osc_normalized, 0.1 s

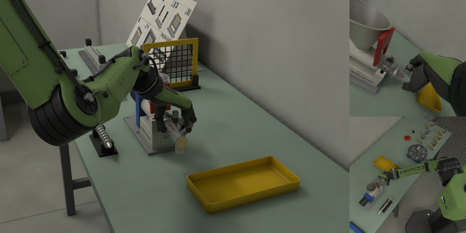R 420 -419 90, 1 -4 -100, 67 -74 4, 24, tips 15 25 124, 24 64 125, 6 65 125, -10 43 56. Camera -498 -746 615, 84 30 -45, 34 -94 1

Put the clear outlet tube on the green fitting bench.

[-0.016, -0.015, -0.002, -0.006, -0.008, 0.000, 0.80, 0.000, 0.000, 0.000, 0.000, 0.000, 0.000, 0.000, 0.000, 0.000, 0.000, 0.000, 0.000]
